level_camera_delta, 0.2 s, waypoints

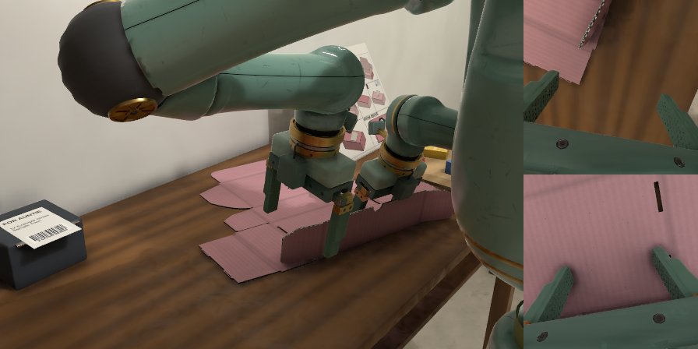R 201 446 889, -19 94 29, 84 0 54, 89. L 52 355 678, -12 98 13, 65 17 -74, 110. Base. Camera 463, 0 38 92, 100 0 0

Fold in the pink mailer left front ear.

R500505499500500499501 L499500501500500500500 B500500500
